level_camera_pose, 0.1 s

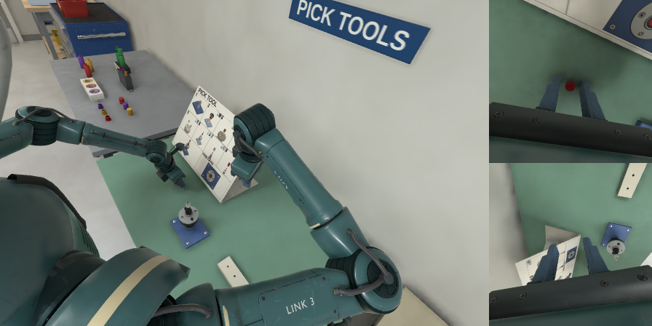R 69 440 429, 11 95 30, -50 32 -81, 40. L -178 728 645, 22 94 25, 73 1 -68, 31. Base. Camera 747, 8 68 73, 99 -11 0
R517610357511595530450532419040 L455682411522594525573501432031 B500500500

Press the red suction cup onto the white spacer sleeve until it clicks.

L455682411523594525573501432000
